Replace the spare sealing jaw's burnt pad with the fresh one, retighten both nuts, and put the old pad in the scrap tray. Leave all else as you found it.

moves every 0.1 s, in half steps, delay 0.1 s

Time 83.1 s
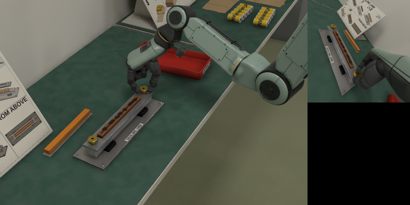C538 R487705535500600501401500489010t520535648i521576650m508554576r487551568e577666486

R500500500498468498500
R500500500500470500500
R500498500500470500500
R500498500500474498500
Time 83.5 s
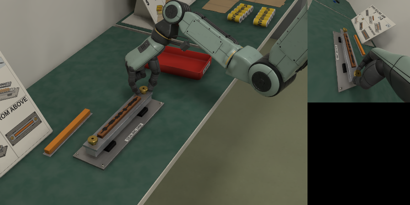C538 R487705535500600501406500465010t520536648i521576650m508554576r487551568e572663491

R500500502500480498500
R500500500498484500500
R500498500498488500500
R500498502500494500500
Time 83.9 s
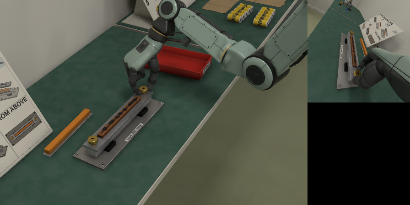C538 R487705535500600500413500451010t520536648i521576650m508554576r487551568e570661494

hold
hold
hold
R500500500
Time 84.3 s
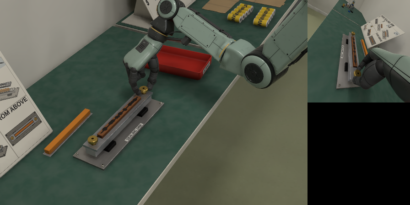C538 R487705535500600500413500450012t521535648i521577650m508554576r487552568e570661495

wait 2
Rt500508498i501492498r500501500
Rt500501500i500499500r500501500
Rt500499500i500501500r500499500
Rr500499500
Rt500499500i500501500
hold
Rt500496500i499504500
Rt499493500i499507500m500499506r500499505
Rt499494500m500499507r500498507
Rm500500507r500498509
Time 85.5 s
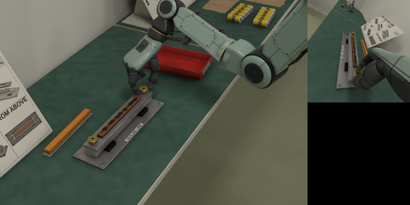C538 R487705535500600500413500450020t520529649i520583650m508553579r487550570e570661495

Rm499500508r500499507
Ri500501500
R500500500500502500500m500499504r500500502
R500500500500510500500m500500502r500500501
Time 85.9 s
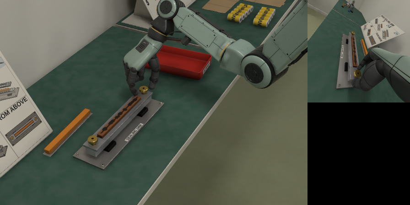C538 R487705535500600500413500450023t520527649i520586650m508552588r487548579e570661494

R502500498500520500500
R502498498500530500500
R500498500500540500500
R500500500502548500500
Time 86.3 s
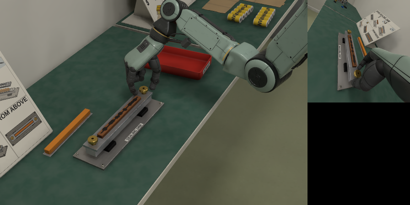C538 R487705535501600500406500467023t520527649i520586650m508552589r487548579e574664490

R500500498502554500500
R498498498500556500500
R498498500500556500500
R500500500502558500500
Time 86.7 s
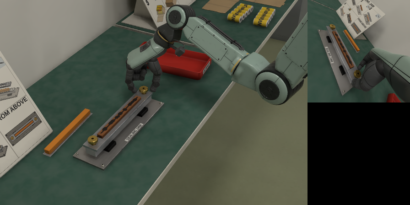C538 R487704535501600500400501508023t520527649i520586650m508552589r487548579e579668481

R502502500502558500500
R500500498502556500500
R500500498502556500500
R500502500502556500500
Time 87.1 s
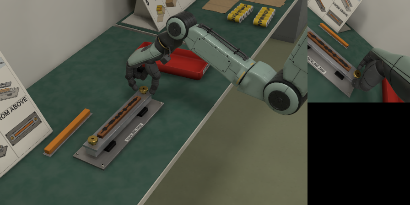C538 R487704535501600500413501550023t520527649i520586650m508552589r487548579e582670475

R500502500502556500500
R500500500502558500500
R498502500500558500500
R498502500500556498500
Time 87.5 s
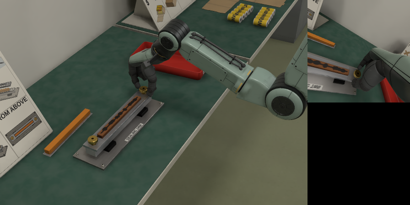C538 R487705535500600500443500582023t520527649i520586650m508552589r487548579e580670472

R500502500500554498500
R500502500500546498500
R500500500500538498500
R500500498500528498500
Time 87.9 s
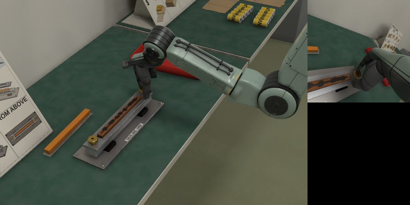C538 R487705535500600500478500598023t520527649i520586650m508552589r487548579e574668473

R500500500500518500500
hold
hold
Rt500501500i500499500
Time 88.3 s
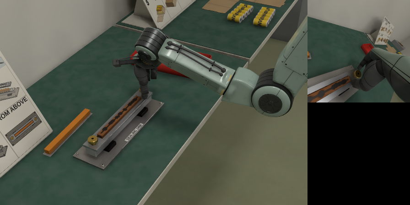C538 R487705535500600500490500599023t520527649i520586650m508552589r487548579e572668473

hold
Rt500506499i500494499m500500499r500500499
Rt500511498i501488498m500500497r500500497
Rt501515497i502485497m500500496r500500496
Rt501512497i502488497m500500496
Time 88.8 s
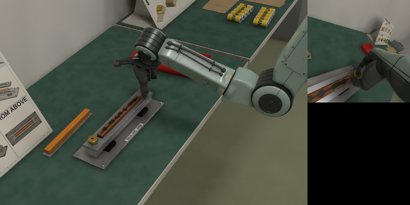C538 R487705535500600500489500599011t520534647i521577649m508552586r487548577e572668473

R500500500t500496501i499504501m500501504r500500503
Rt500501500i500498500m500500503r500500503
Rt501507499i501492499m500500499r500501499
R500500500t501512497i502488497r500500496
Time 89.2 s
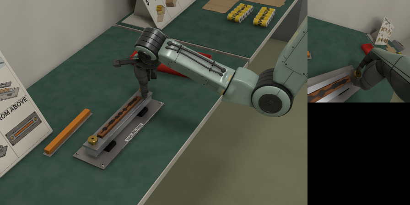C538 R487705535500600500489500599012t520534648i521577649m508552587r487548578e572668473

Rm500500496
Rt501513497i502488497m500500496r500500497
Rm500500496r500500497
Rm500500496r500501497
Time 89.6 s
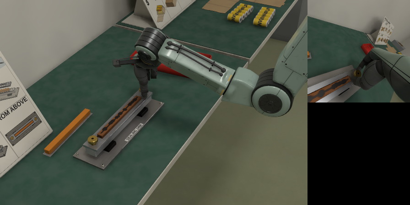C538 R487705535500600500489500599010t520535648i521576649m508552582r487549573e572668473

Rm500500496r500501497
hold
R500500500500498500500m500501497r500501497
R500500500500494500500
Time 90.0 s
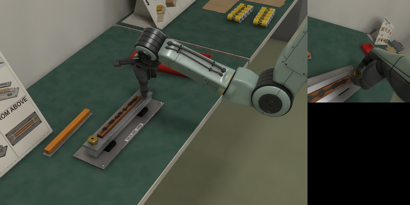C538 R487705535500600500489500599011t520535648i521576649m508553577r487550570e572668473

R500500500500488500500
R500500500500482500500m500501499r500502499
R498500500500478500500
R500500500500474500500
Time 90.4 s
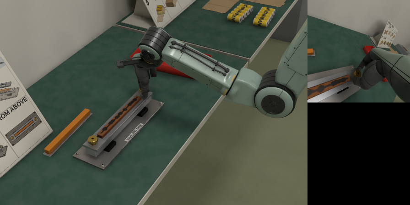C538 R487705535501600500477500597011t520535648i521576650m508554576r487552568e574668473

R500500500500472500500
R500500500500470500500
R500500502500468500500
R500500502500468500500
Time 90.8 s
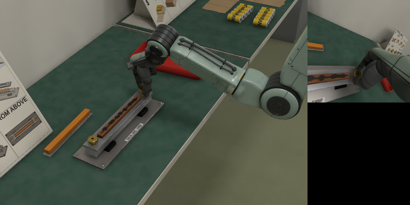C538 R487705535501600501455500589011t520535648i521576649m508554576r487552568e578670472

R500500500500468502500
R500498500500468502500
R500498500500468500500
R500500500498468500500
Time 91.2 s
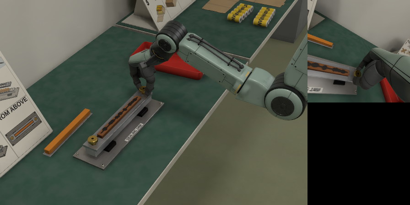C538 R487705535501600501434500575011t520535648i521576650m508554576r487552568e581670473

R502500500498470500500
R502498500500470500500
R500500500500468500500
R500500500498468500500
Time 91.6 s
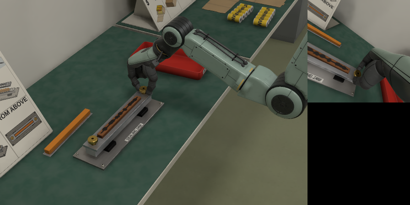C538 R487705535501600501418500557011t520535648i521576650m508554576r487552568e582670474

R502498500498468500500
R500498500500468502500
R500500500500468502500
R500500500500468500500
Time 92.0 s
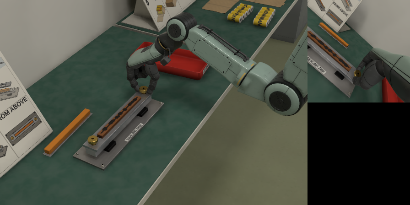C538 R487705535500600501406500535011t520535648i521576650m508554576r487552568e582670477

R500500500498470500500
R500500500498470500500
R502500500500468500500
R502500500500468500500
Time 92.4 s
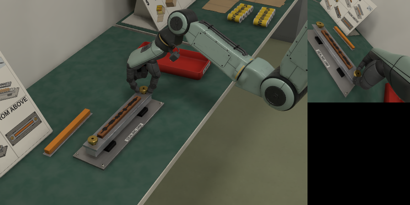C538 R487705535500600501401500512011t520535648i521576650m508554576r487552568e580668481

R500500500498468498500
R500500500498468498500
R500500500500468500500
R500500500500470500500
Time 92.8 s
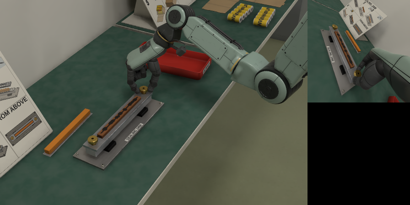C538 R487705535500600501401500487011t520535648i521576650m508554576r487552568e576666486

R500500500498470500500
R500500500498468500500
R500500500500470500500
R500498500500472498500
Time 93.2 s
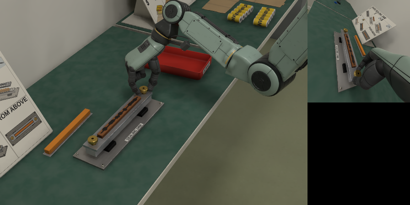C538 R487705535500600501407500464011t520535648i521576650m508554576r487552568e573664491

R500498500500476498500
R500498500500480500500
R500498500500484500500
R500498502500490500500
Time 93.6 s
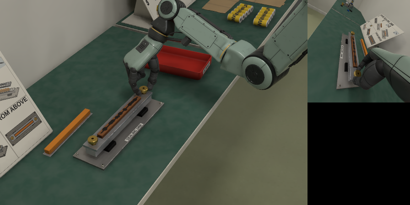C538 R487705535500600501414501449011t520535648i521576650m508554576r487552568e570661494

R500498500500494500500
hold
hold
hold
hold
